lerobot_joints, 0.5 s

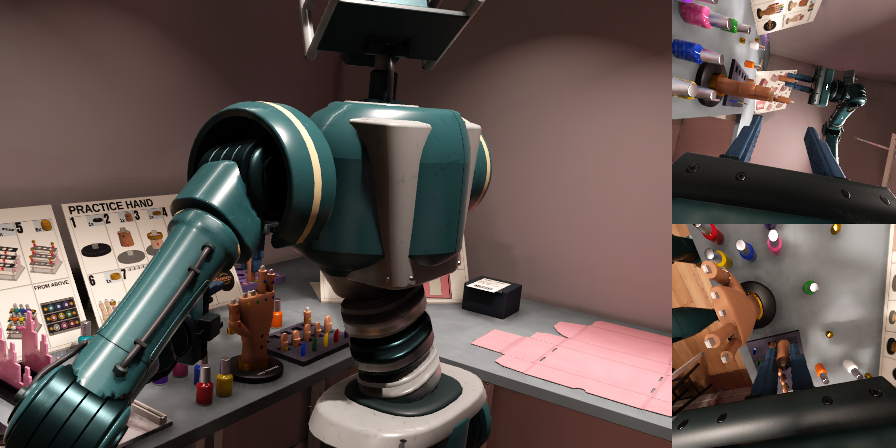R joints 105 43 -114 112 -85 74 -24, 418 -170 192, 0 0 -100, 100 2 0, 16. L joints -12 52 -37 130 138 -16 -19, 291 43 183, 38 -93 0, 0 0 100, 56. Torso joints 452. Base. Camera -479 772 527, 58 -79 -18, -79 -60 7
{"right_j1.pos": 105.1, "right_j2.pos": 43.0, "right_j3.pos": -113.5, "right_j4.pos": 112.4, "right_j5.pos": -84.7, "right_j6.pos": 73.6, "right_j7.pos": -24.5, "right_grip.pos": 14, "left_j1.pos": -12.3, "left_j2.pos": 51.8, "left_j3.pos": -36.6, "left_j4.pos": 130.2, "left_j5.pos": 137.5, "left_j6.pos": -16.2, "left_j7.pos": -18.8, "left_grip.pos": 51, "t1.pos": 452.2, "forward.pos": 0.0, "left.pos": 0.0, "turn_left.pos": 0.0}

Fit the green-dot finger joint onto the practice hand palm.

{"right_j1.pos": 107.3, "right_j2.pos": 33.7, "right_j3.pos": -109.9, "right_j4.pos": 115.5, "right_j5.pos": -81.3, "right_j6.pos": 74.7, "right_j7.pos": -12.3, "right_grip.pos": 7, "left_j1.pos": -12.6, "left_j2.pos": 51.4, "left_j3.pos": -36.5, "left_j4.pos": 129.6, "left_j5.pos": 137.5, "left_j6.pos": -16.7, "left_j7.pos": -19.2, "left_grip.pos": 51, "t1.pos": 455.5, "forward.pos": 0.0, "left.pos": 0.0, "turn_left.pos": 0.0}
